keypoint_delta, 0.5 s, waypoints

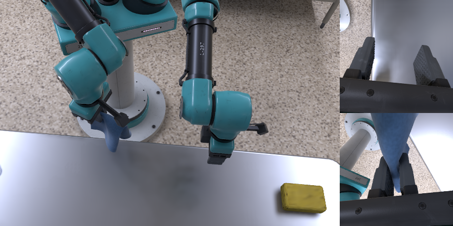R -137 753 454, 6 99 12, -44 13 -89, 12. L 172 803 387, 0 100 0, -6 0 -100, 59. Camera 1795, 6 85 52, 100 -7 0

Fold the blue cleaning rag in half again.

R516503535503498507507500515 L500500500
